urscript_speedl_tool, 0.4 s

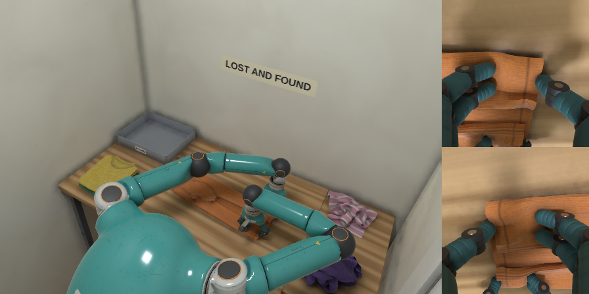R 165 1063 819, 11 98 15, -81 0 58, 41, tips 0 -30 146, 12 28 147, -12 29 147. L 240 1064 910, -3 100 -4, 81 0 -58, 41, tips 0 30 146, 12 -28 146, -12 -28 147. Base. Camera 1885, 2 63 78, 100 -4 0

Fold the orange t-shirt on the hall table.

speedl(in_tool([0.001, -0.001, 0.006, 0.00, 0.00, 0.00]), a=5) # right
rq_move(169) # right
set_thumb([0.000, 0.000, 0.000]) # right
set_index([0.000, 0.009, 0.000]) # right
set_middle([0.000, 0.002, -0.002]) # right
speedl(in_tool([0.000, 0.000, 0.007, 0.00, 0.00, 0.00]), a=5) # left
rq_move(167) # left
set_thumb([0.000, 0.003, -0.003]) # left
set_index([0.000, -0.002, 0.002]) # left
set_middle([0.000, -0.003, 0.000]) # left
set_base([0.000, 0.000, 0.000])
